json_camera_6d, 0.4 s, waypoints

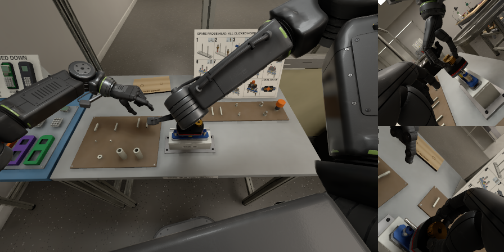R -25 -10 503, 0 60 80, -7 -80 59, 19, tips 12 24 104, 20 55 105, 5 55 105, -8 36 47, -17 32 46. L -165 -54 539, 42 58 69, -90 16 42, 46, tips 12 1 103, 13 -79 103, 5 -36 62, -8 -33 55, -18 -32 50. Base. Head -13 53. Camera 535, 0 -59 -80
{"right": {"position": [-0.025, -0.010, 0.503], "rotation": [-0.998, 0.053, -0.043, -0.068, -0.802, 0.594], "gripper": 0.019, "thumb": [0.012, 0.024, 0.104], "index": [0.020, 0.055, 0.105], "middle": [0.005, 0.055, 0.105], "ring": [-0.008, 0.036, 0.047], "little": [-0.017, 0.032, 0.046]}, "left": {"position": [-0.165, -0.054, 0.539], "rotation": [-0.135, 0.797, -0.589, -0.895, 0.157, 0.417], "gripper": 0.046, "thumb": [0.012, 0.001, 0.103], "index": [0.013, -0.079, 0.103], "middle": [0.005, -0.036, 0.062], "ring": [-0.008, -0.033, 0.055], "little": [-0.018, -0.032, 0.050]}, "base": [0.000, 0.000, 0.000], "head": [-0.228, 0.931]}

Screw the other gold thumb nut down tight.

{"right": {"position": [-0.025, -0.010, 0.504], "rotation": [-0.947, -0.259, 0.190, 0.322, -0.765, 0.558], "gripper": 0.003, "thumb": [0.014, 0.041, 0.098], "index": [0.019, 0.047, 0.103], "middle": [0.005, 0.048, 0.102], "ring": [-0.008, 0.036, 0.047], "little": [-0.017, 0.032, 0.046]}, "left": {"position": [-0.166, -0.054, 0.539], "rotation": [-0.134, 0.796, -0.590, -0.895, 0.157, 0.417], "gripper": 0.046, "thumb": [0.012, 0.001, 0.102], "index": [0.013, -0.079, 0.103], "middle": [0.005, -0.036, 0.062], "ring": [-0.008, -0.033, 0.054], "little": [-0.018, -0.032, 0.050]}, "base": [0.000, 0.000, 0.000], "head": [-0.227, 0.930]}
